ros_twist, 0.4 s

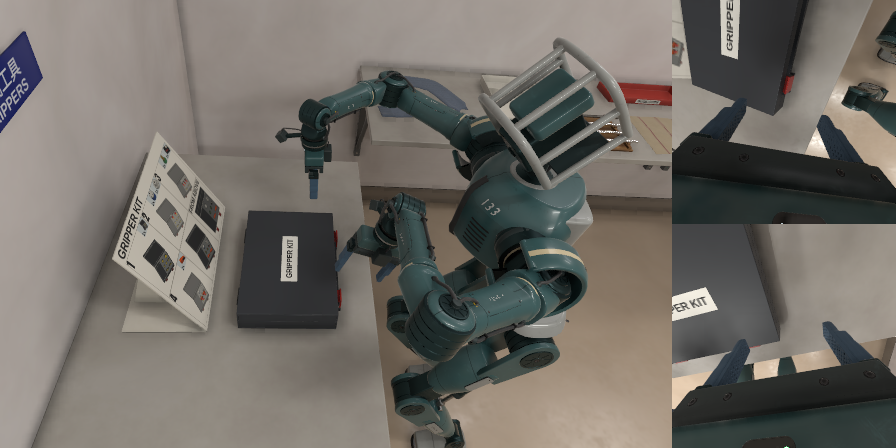R 494 -197 158, -4 0 -100, 5 -100 0, 99. L 375 99 153, 34 1 -94, -94 -5 -34, 96. Base. Camera 501 790 999, -6 -70 -71, -100 -1 9

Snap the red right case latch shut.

right_twist: {linear: {x: -0.033, y: -0.092, z: 0.014}, angular: {x: 0.00, y: -0.07, z: 0.00}}
right_gripper: {position: 0.110}
left_twist: {linear: {x: 0.011, y: 0.105, z: 0.035}, angular: {x: 0.00, y: 0.14, z: -0.01}}
left_gripper: {position: 0.110}
cmd_vel: {linear: {x: 0.000, y: 0.000}, angular: {z: 0.000}}
